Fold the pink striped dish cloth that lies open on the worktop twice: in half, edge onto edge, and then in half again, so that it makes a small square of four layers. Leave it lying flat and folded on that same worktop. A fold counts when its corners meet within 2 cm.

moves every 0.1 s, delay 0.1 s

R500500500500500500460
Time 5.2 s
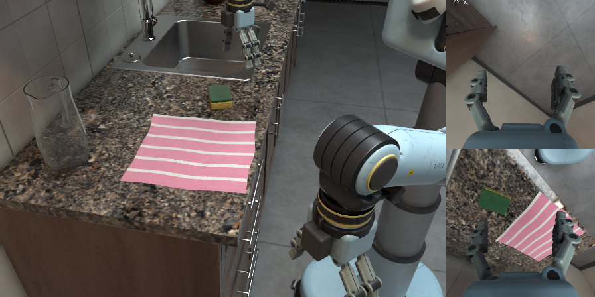C538 R510626514499600500553500415104e545556585 L534626334500600499553499415104e598595375

R495502500500500501460
R487505499500499502460
R481508498500499502460
R479510498500499502460
R474512497500499503467 L501499500
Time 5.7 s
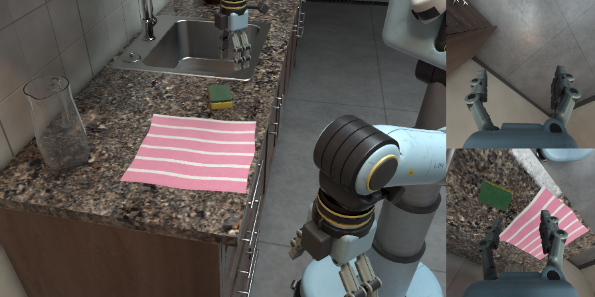C538 R504628514498600499554501416060e548575582 L534626334500600499553499415104e598595375

R465514497501499504500
R457516496501499504500
R454517495501499503500
R453517495500498503500
R454517495 L500500500
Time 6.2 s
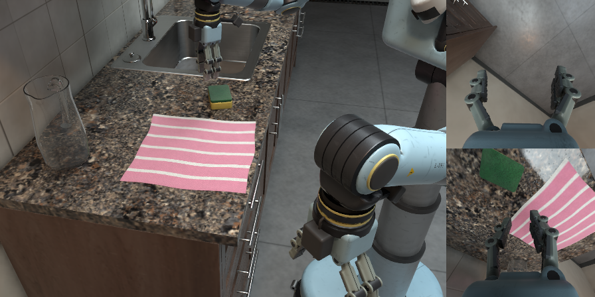C538 R485636512494600499555503417034e547600565 L534626334500600499553499415104e598595375

R455517496501498502500
R455518495501498501500
R455520496501498500500
R457523496501499498500
R462525497501498497500
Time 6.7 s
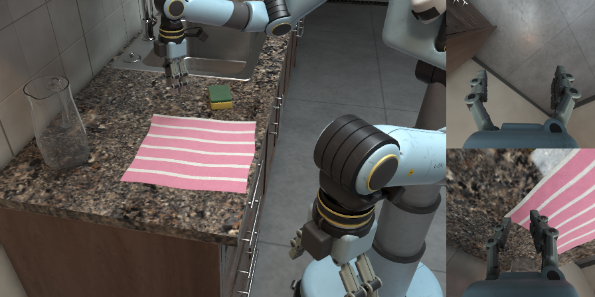C538 R462645510495600499558502419034e538607542 L534626334500600499553499415104e598595375

R469526497501498497500
R479522498501498498500
R490512499
hold
hold
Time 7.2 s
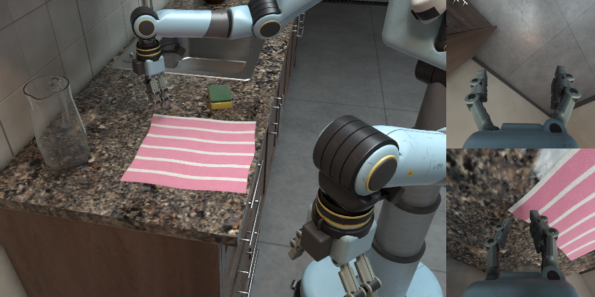C538 R451655509501600499560499420034e528602526 L534626334500600499553499415104e598595375

hold
hold
R500509501
R501519502500501500500
R502525502
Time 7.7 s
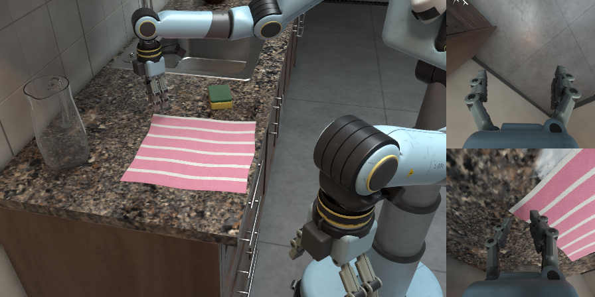C538 R451659509500600500560500420034e529602526 L534626334500600499553499415104e598595375

R501523501500501500500
R501520500
R501516500
R500509500
hold
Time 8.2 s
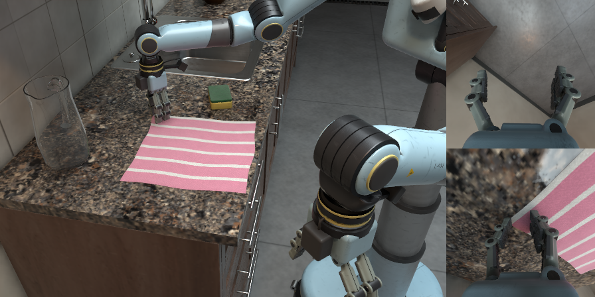C538 R451667510500600500559500419034e529603524 L534626334500600499553499415104e598595375

hold
hold
R505503495500500500490
R508502490500500500490
R508502491500500500490
R504502496500500499490
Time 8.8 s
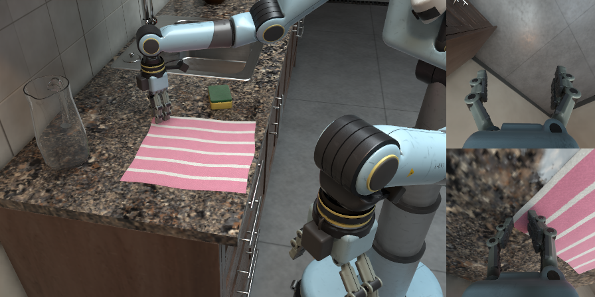C538 R452667508499600500559500419024e530605524 L534626334500600499553499415104e598595375

R502502499500500499490
R501502500500500499492
R501502500500500500493
hold
R501501500500500500495
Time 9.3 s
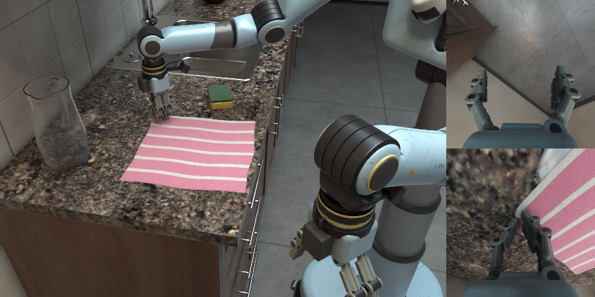C538 R453667507500600500559500419005e531605524 L534626334500600499553499415104e598595375

hold
hold
hold
R503492500
R505483499500499501500
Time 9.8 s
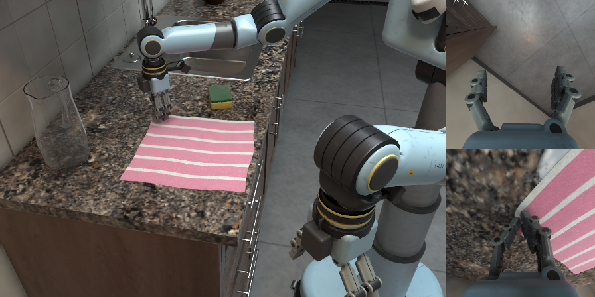C538 R453667507500600500559500420002e531605524 L534626334500600499553499415104e598595375

R508473499501494503500
R512470499501488504500
R515469498502484505500
R516472497502483505500
R518476497502482505500
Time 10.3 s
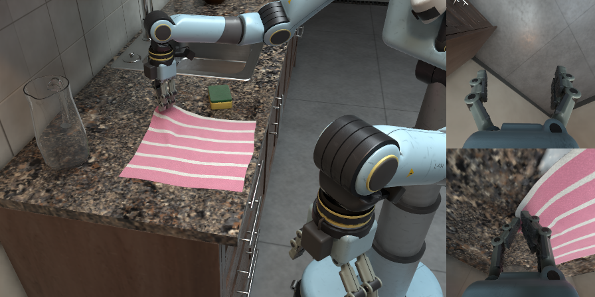C538 R457655506493600501570506428002e536609531 L534626334500600500553499415104e598595375

R520479497502482505500
R522483497502482505500
R523485497503482505500
R525489496503482504500
R525491496503483503500
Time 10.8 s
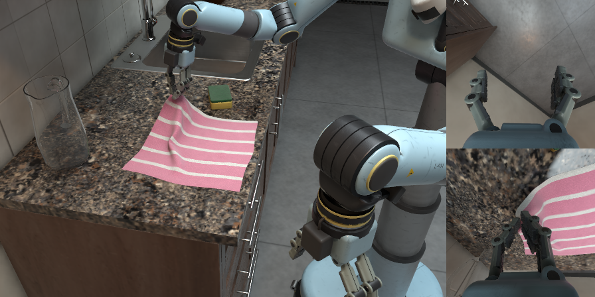C538 R467645504483598502587516453002e543613541 L534626334500600500553499415104e598595375

R517495497502489502500
R507498499
hold
hold
hold
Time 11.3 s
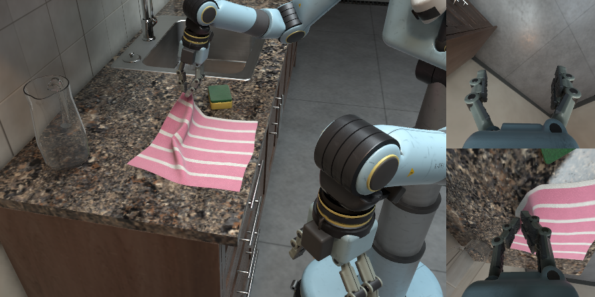C538 R474643503479598502592520468002e547614545 L534626334500600499553499415104e598595375

hold
hold
R500499501
hold
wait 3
R513499498501493502500
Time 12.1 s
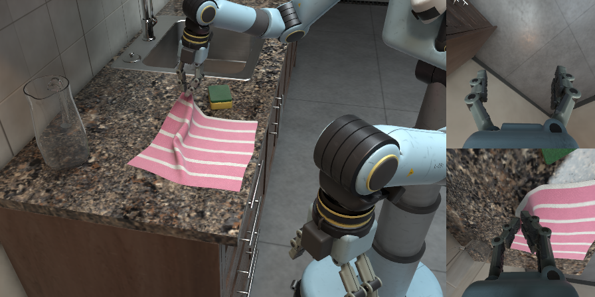C538 R474643503479598502592520468002e547614545 L534626334500600499553499415104e598595375

R525499497502486504500
R534502497502483504500
R535505496502483503500
R535510496502482503500
R534512495503482503500
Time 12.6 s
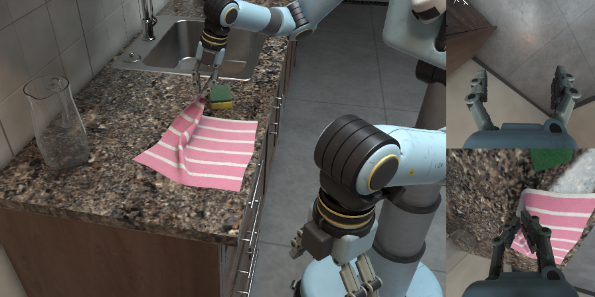C538 R485644502473596500596527488002e555615553 L534626334500600500553499415104e598595375

R535515496503482502500
R535518496503483502500
R534521496502483502500
R532523495502483502500
R530523496502483502500
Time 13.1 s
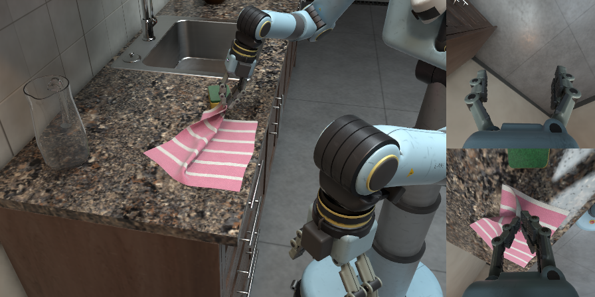C538 R502652499469595496593531518001e571619560 L534626334500600500553499415104e598595375

R526522496502486502500
R521519497501491501500
R515515498501496499500
R508508499
hold
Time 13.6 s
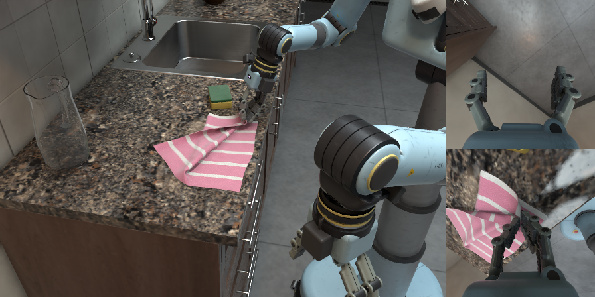C538 R514662498468595493587532537001e586623559 L534626334500600499553499415104e598595375

R501500500
hold
hold
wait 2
R500500500500499501532
hold
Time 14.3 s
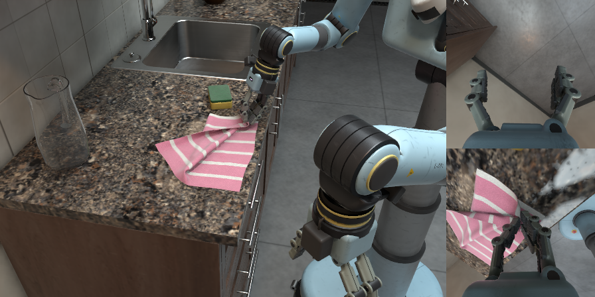C538 R515663497469595493587532538002e587623558 L534626334500600499553499415104e598595375

R500499500500500500500
hold
hold
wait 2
R501499500
R501497500
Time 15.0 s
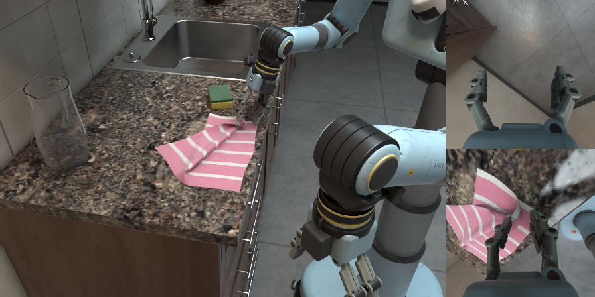C538 R515663497468595493587532538034e587623558 L534626334500600499553499415104e598595375

R501493500
R499486500
R491474497499503500500
R481465493499506500500
R469468488498511498500
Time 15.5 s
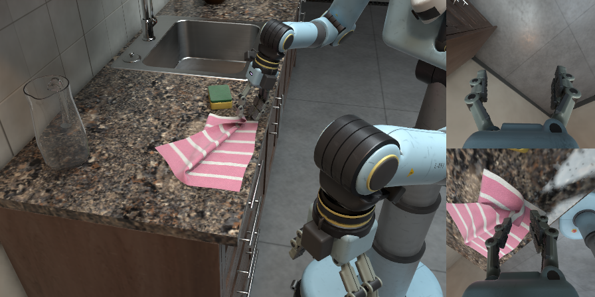C538 R514657497468594493587532537034e583622560 L534626334500600499553499415104e598595375

R459478484498515495500
R453488481498517494500
R451494480498517494500
R451498480498516494500
R451502481498516493500
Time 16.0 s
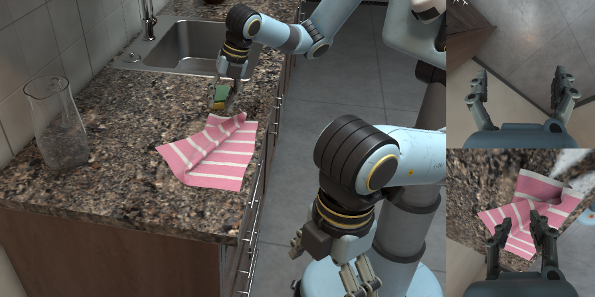C538 R491647488475597497596525510034e559624535 L534626334500600499553499415104e598595375

R451506481499516493500
R451509480499516493500
R454511481499516492500
R458512483499516491500
R466514486500517491500
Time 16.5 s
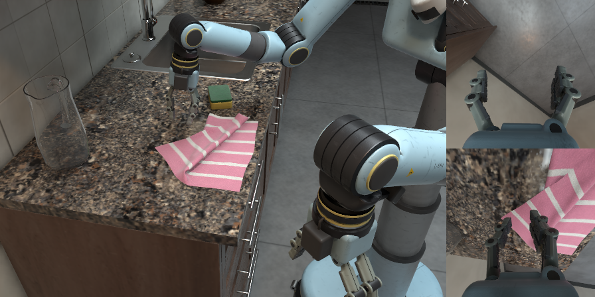C538 R469650480489599499598511485034e543617516 L534626334500600499553499415104e598595375

R474514490500516492500
R487509494500511496500
R495503499
hold
hold
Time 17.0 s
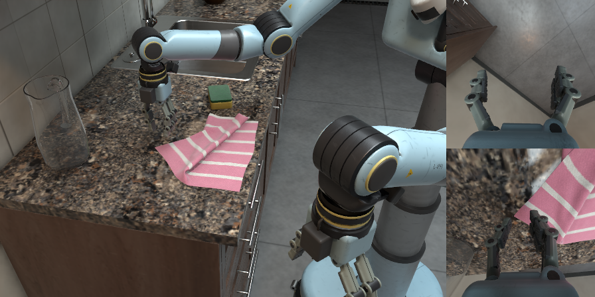C538 R458655475501600500593500464034e532606505 L534626334500600499553499415104e598595375

hold
hold
hold
hold
R501501500
hold
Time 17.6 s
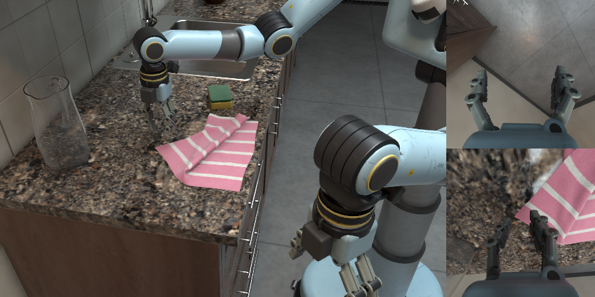C538 R458656475499600500594500465034e532606505 L534626334500600499553499415104e598595375

hold
hold
R501507496500496499492
R501516492500493499500
R501522492500492500500
R501522494500493501500
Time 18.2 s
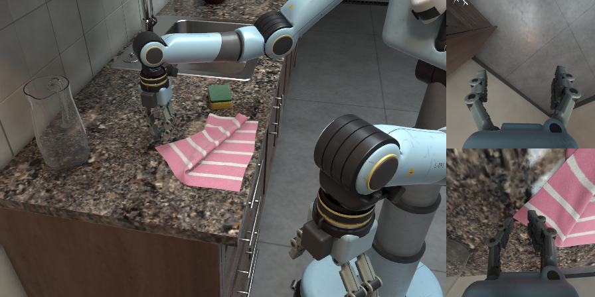C538 R458659474501600500595499469026e532606503 L534626334500600499553499415104e598595375

R501519498
R501514499
R500508500
hold
hold
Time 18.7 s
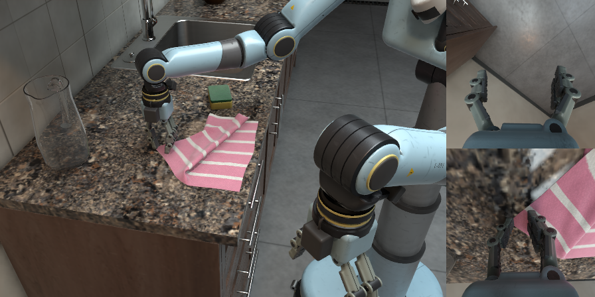C538 R458667472500600500597500475026e532606501 L534626334500600499553499415104e598595375

hold
R505502499500500500490
R510502498500500500490
R509502498500500500490
R505502499499500500492
R502502500499500499492
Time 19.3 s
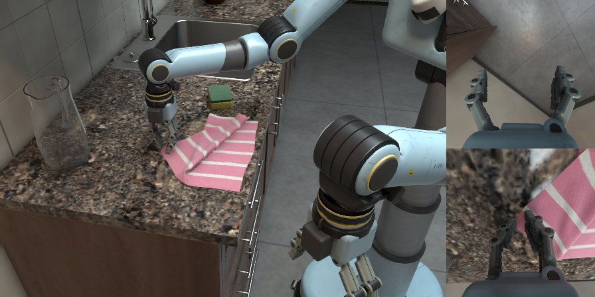C538 R460667472500600500597501475015e534608502 L534626334500600500553499415104e598595375

hold
R500501501500500500495
hold
hold
hold
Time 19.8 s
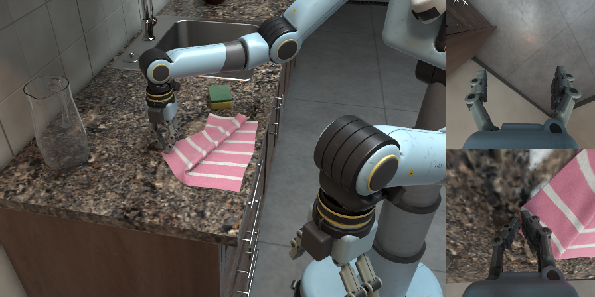C538 R461667472500600500597500475003e534608502 L534626334500600499553499415104e598595375

hold
hold
R502491499
R505480497500501501500
R508468494499506501500
R513463491498511500500
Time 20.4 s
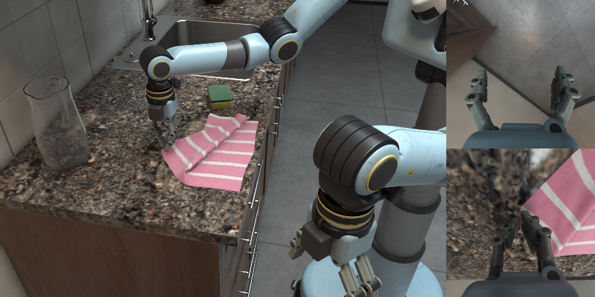C538 R462662471499600500597501474002e536610503 L534626334500600500553499415104e598595375

R519462486497514499500
R525467481497516498500
R530475476496518497500
R534483473496519496500
R537494472495518497500
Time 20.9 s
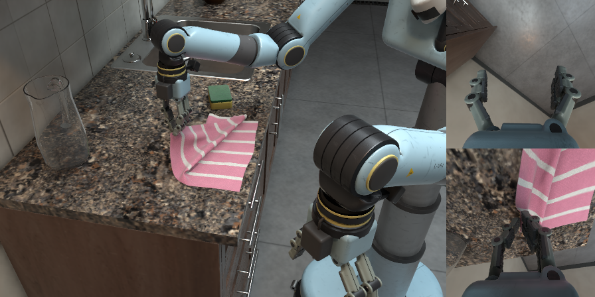C538 R471647463498600495588499453002e540613502 L534626334500600500553499415104e598595375

R537503471495517499500
R536512472496516497500
R535517472498515494500
R533522474500514492500
R531526475500513493500
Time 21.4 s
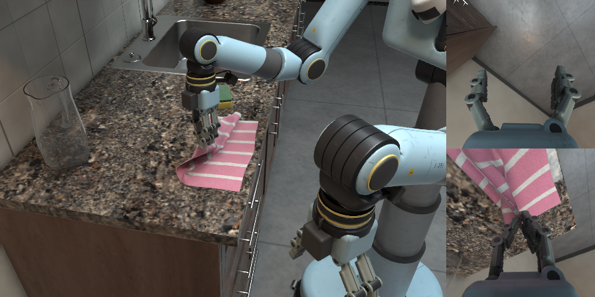C538 R490651447502599488569490428002e554621493 L534626334500600499553499415104e598595375

R527527479500512495500
R523525482500510496500
R518521486500507497500
R513516490
R507508495
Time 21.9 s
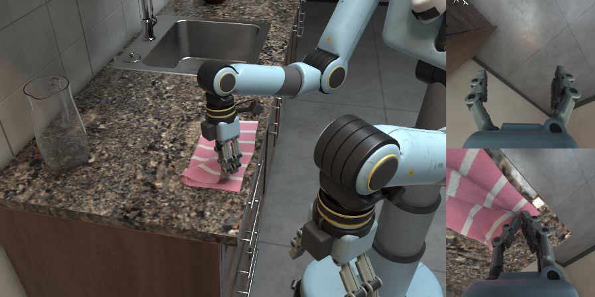C538 R501662438508599488555485418002e562623488 L534626334500600499553499415104e598595375

R503503499500501500500
hold
hold
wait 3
R500498500
hold
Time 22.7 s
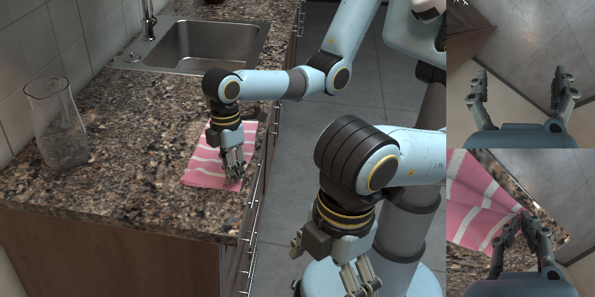C538 R503665437508599488554485417002e564624487 L534626334500600499553499415104e598595375

hold
hold
hold
hold
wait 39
R500500501500500500531
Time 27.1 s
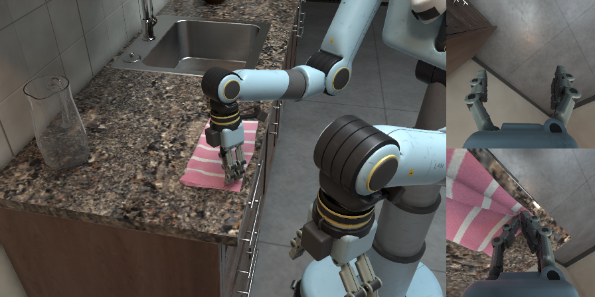C538 R503664437508599488554485417002e564624487 L534626334500600499553499415104e598595375

hold
R501499500
R501499500
hold
hold
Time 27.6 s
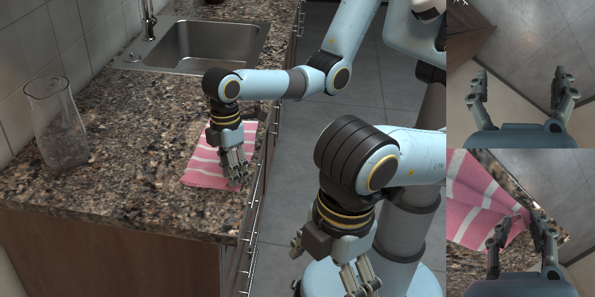C538 R503664437508599488554485417034e564624487 L534626334500600499553499415104e598595375

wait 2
R501499499
R504498494497500499500
R507497490495500497500
R509495487494500496500
R509494486494500496500
R510496486494500496500
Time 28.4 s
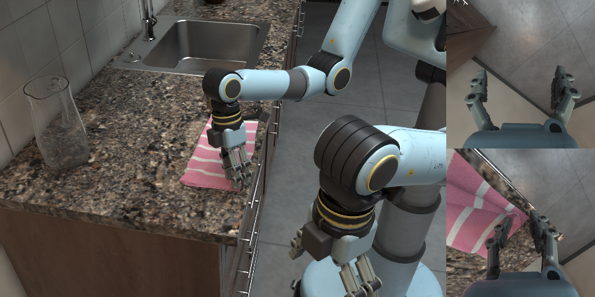C538 R505663434511598483553479418034e564624486 L534626334500600499553499415104e598595375

R509500488494500496500
R507504491495500497500
R504505494497500498500
R503505497
hold
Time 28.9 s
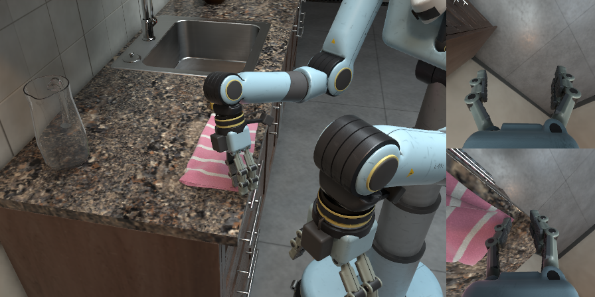C538 R509664428517595474552469420034e565624486 L534626334500600499553499415104e598595375

R500497500499500500500
R499490501
R497481502501504500500
R494475504504508501500
R491477505506512501500
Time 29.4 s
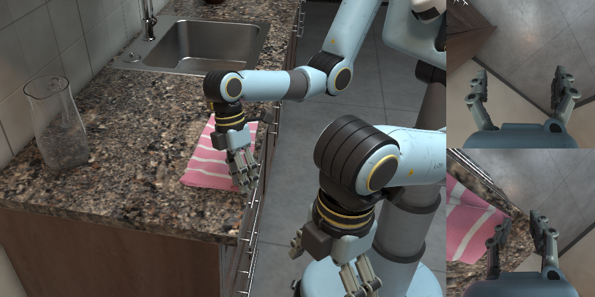C538 R508659428516595474549469418034e564623485 L534626334500600499553499415104e598595375

R490484507506515501500
R488490509507516501500
R486493510507517501500
R485496509507517501500
R485499510507517501500
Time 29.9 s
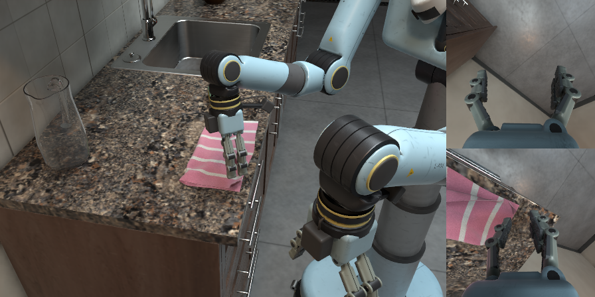C538 R503653432509598481529479406034e562622484 L534626334500600499553499415104e598595375

R486500510508516502500
R486501510508516502500
R488503508507517502500
R489505508507517502500
R491505507507517502500
